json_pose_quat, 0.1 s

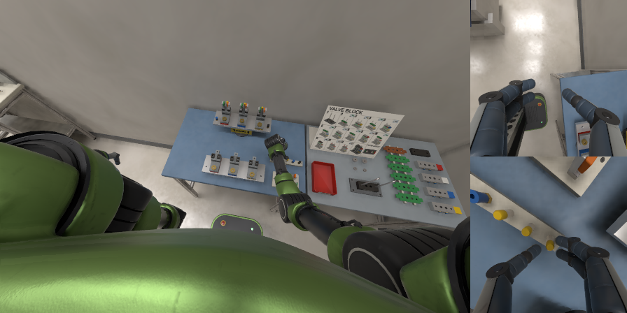R 580 -160 50, 0 -1 -100, -64 76 0, 22, tips 0 -20 146, 12 19 147, -12 19 147. L 237 572 337, 11 23 -97, 98 -19 7, 41, tips 0 30 145, 12 -29 146, -12 -29 147. Base. Camera 94 13 962, 43 8 -90, 19 -98 0
{"right": {"position": [0.580, -0.160, 0.050], "rotation": [0.002, 0.343, -0.939, 0.002], "gripper": 0.022, "thumb": [0.000, -0.020, 0.146], "index": [0.012, 0.019, 0.147], "middle": [-0.012, 0.019, 0.147]}, "left": {"position": [0.237, 0.572, 0.337], "rotation": [0.054, -0.763, -0.632, -0.119], "gripper": 0.041, "thumb": [0.000, 0.030, 0.145], "index": [0.012, -0.029, 0.146], "middle": [-0.012, -0.029, 0.147]}, "base": [0.000, 0.000, 0.000]}

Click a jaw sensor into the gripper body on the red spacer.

{"right": {"position": [0.580, -0.159, 0.047], "rotation": [0.001, 0.342, -0.940, 0.001]}, "left": {"position": [0.238, 0.572, 0.336], "index": [0.012, -0.028, 0.146]}}
